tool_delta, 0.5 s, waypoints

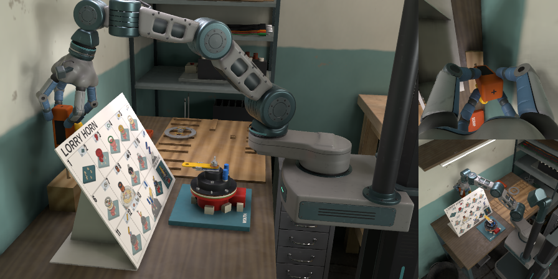R -356 339 1020, -34 94 -1, -58 -20 79, 49, tips 0 -33 156, 35 0 157, 0 35 157, -35 0 157. Base. Camera 582, 1 36 93, 100 -2 0

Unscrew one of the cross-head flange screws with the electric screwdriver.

R511507463500500500485t500530485i453500470m500453470r547500470 B500500500
